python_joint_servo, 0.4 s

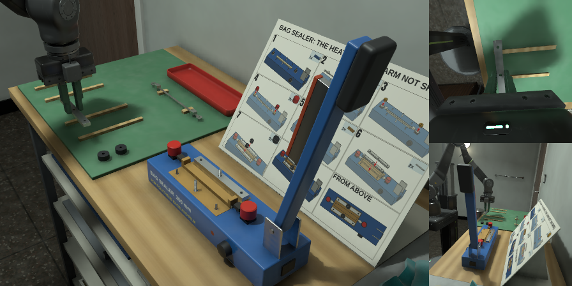R joints -120 36 98 -1 45 117, -102 410 75, 1 0 -100, -7 100 0, 15. Torso joints 472. Base. Camera 816 198 571, -70 45 -55, 53 85 1
arm.servo_j([-2.096, 0.635, 1.718, -0.009, 0.791, 2.036])
arm.gripper.move(0.015)
torso.move(0.472)
base.move(0.000, 0.000, 0.000)

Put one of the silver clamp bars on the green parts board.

arm.servo_j([-2.101, 0.715, 1.732, -0.003, 0.696, 2.040])
arm.gripper.move(0.000)
